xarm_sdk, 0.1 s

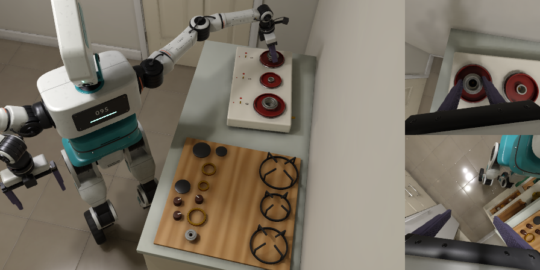R 330 -292 283, 0 0 -100, 0 100 0, 128. L 10 890 101, 11 26 -96, 92 -39 0, 57. Base. Camera 1138 -163 1452, -52 30 -80, 50 87 0
right.set_servo_cartesian([330.1, -291.6, 282.9, 180.0, 0.0, 180.0])
right.set_gripper_position(850)
left.set_servo_cartesian([9.7, 890.3, 100.8, 179.9, -16.8, 67.0])
left.set_gripper_position(378)
base.move(0.0, 0.0, 0.0)

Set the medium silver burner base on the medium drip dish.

right.set_servo_cartesian([330.0, -291.5, 283.2, 180.0, 0.0, 180.0])
left.set_servo_cartesian([9.7, 890.3, 95.8, 179.9, -16.8, 67.0])
left.set_gripper_position(326)
base.move(-0.2, 0.0, 0.0)
